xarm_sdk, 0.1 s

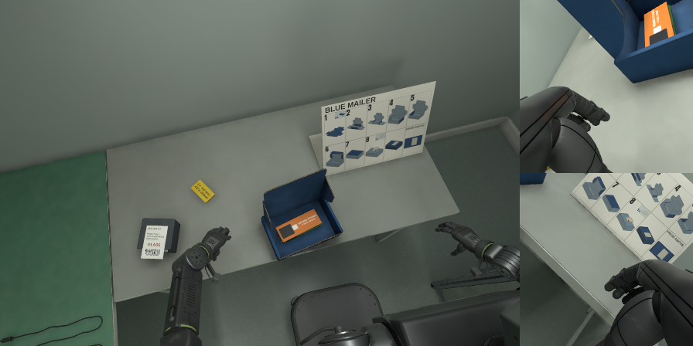R 274 -301 883, 7 10 -99, 97 21 9, 76, tips 13 -5 105, 18 84 105, 4 84 105, -10 84 102, -23 83 88. L 397 443 912, 1 0 -100, -75 66 -1, 74, tips 13 5 104, 18 -80 107, 4 -84 105, -10 -84 102, -23 -83 88. Base. Camera 182 321 1947, 40 -5 -92, -19 -98 -3
right.set_servo_cartesian([274.1, -300.8, 882.7, 174.7, -4.9, 102.4])
right.set_gripper_position(804)
right.move_thumb(12.9, -4.9, 104.8)
right.move_index(18.2, 84.0, 105.0)
right.move_middle(3.6, 84.0, 105.4)
right.move_ring(-10.5, 83.8, 102.4)
right.move_little(-23.3, 83.4, 88.2)
left.set_servo_cartesian([396.7, 443.2, 911.7, -179.6, 0.3, -131.2])
left.set_gripper_position(785)
left.move_thumb(13.0, 4.9, 104.1)
left.move_index(17.7, -80.1, 106.8)
left.move_middle(3.7, -84.2, 105.2)
left.move_ring(-10.5, -83.8, 102.4)
left.move_little(-22.8, -83.5, 88.0)
base.move(0.0, 0.0, 0.0)

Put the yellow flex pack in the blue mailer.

right.set_servo_cartesian([274.5, -300.6, 882.6, 174.7, -5.0, 102.4])
right.set_gripper_position(802)
right.move_thumb(12.8, -4.9, 104.8)
right.move_index(18.2, 84.3, 105.1)
right.move_middle(2.8, 83.7, 105.5)
right.move_ring(-10.4, 83.5, 102.4)
right.move_little(-23.2, 83.1, 88.6)
left.set_servo_cartesian([402.5, 459.4, 911.9, -179.9, -0.2, -138.4])
left.set_gripper_position(790)
left.move_thumb(13.1, 5.7, 104.4)
left.move_index(18.1, -83.1, 105.3)
left.move_middle(3.7, -84.5, 105.6)
left.move_ring(-10.4, -83.7, 102.4)
left.move_little(-22.8, -83.6, 87.9)
base.move(-0.1, -0.1, 0.0)
